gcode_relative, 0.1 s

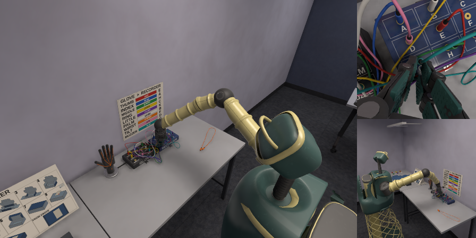R 934 -200 75, 23 -19 -95, -61 -79 1, 11. Base. Camera -9 565 1152, 58 -58 -58, -70 -72 3

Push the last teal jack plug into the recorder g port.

G91 G1 X0.1 Y-0.3 Z-3.4 A0.0 B0.0 C0.0 S0.8
